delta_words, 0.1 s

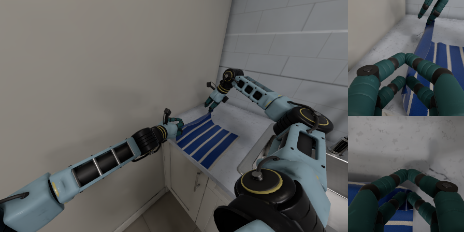R 210 341 615, -27 91 31, 72 -2 69, 0, tips 19 -3 132, 19 8 133, -19 9 133, -19 -7 133. L 20 331 437, 50 31 81, 85 1 -53, 0, tips 19 4 132, 19 -6 134, -19 -8 133, -19 7 133. Camera 452, 0 55 84, 100 0 0

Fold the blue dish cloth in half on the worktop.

R right 24 up 14 near 27 tipaway 4 tipleft 5 open 1t500510495i500483493m500482492r500518491 L right 25 up 13 near 26 tipnear 1 cw 3 tipleft 1t500488494i500519491m500517492r500483492
